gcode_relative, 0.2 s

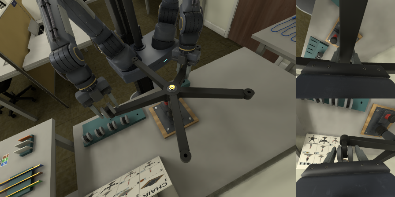R 401 -398 1005, 31 2 -95, -5 100 0, 60. L 423 -28 942, 10 -24 -97, 93 36 0, 32. Base. Camera 756 -364 1426, -56 22 -80, 57 80 -18

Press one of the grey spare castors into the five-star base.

T1 G91 G1 X-27.9 Y-0.3 Z10.0 A-0.1 B-0.4 C-0.9 S60.4
T2 G91 G1 X0.0 Y0.0 Z0.0 A0.0 B0.0 C0.0 S0.0
